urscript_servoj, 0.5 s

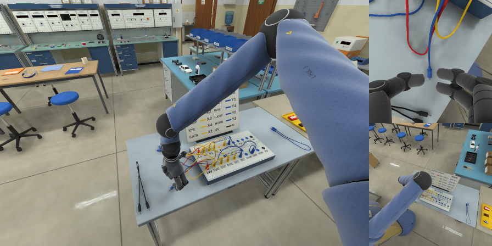R joints 109 9 -128 121 -51 -1 -25, 555 34 58, 0 -1 -100, -76 -65 1, 21, tips 0 -22 159, 15 21 160, -15 22 160. Torso joints 723. Base. Head -2 38. Camera 143 -6 751, 78 -3 -62, -3 -100 0
servoj([1.8973, 0.1495, -2.2336, 2.1137, -0.8964, -0.0105, -0.4349])
rq_move(220)
set_thumb([0.000, -0.022, 0.159])
set_index([0.015, 0.021, 0.160])
set_middle([-0.015, 0.022, 0.160])
set_torso([0.723])
set_base([0.000, 0.000, 0.0000])
set_head([-0.0338, 0.6647])

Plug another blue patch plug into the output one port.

servoj([1.8814, 0.1477, -2.2419, 2.1038, -0.8913, -0.0226, -0.4600])
set_middle([-0.015, 0.021, 0.160])
set_base([0.000, 0.000, -0.0002])
